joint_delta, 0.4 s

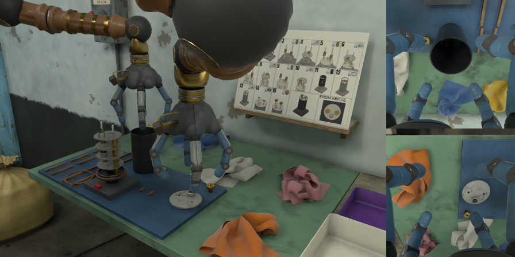R joints 76 61 -116 114 52 -81 3, 511 -323 169, 0 0 -100, 71 71 0, 112, tips 0 -66 179, 65 0 178, 0 66 178, -65 0 178. L joints 24 59 -93 84 59 -84 17, 673 10 201, 0 0 -100, -70 71 0, 112, tips 0 66 179, 66 0 179, 0 -65 179, -66 0 179. Torso joints 621. Base. Camera -64 -776 540, 74 58 -33, 61 -79 0

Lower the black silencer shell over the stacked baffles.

R500500500500500500500501t500500500i500500500m500500500r500500500 L488471492451477536478501t500500500i500500500m500500500r501500500 B500500500
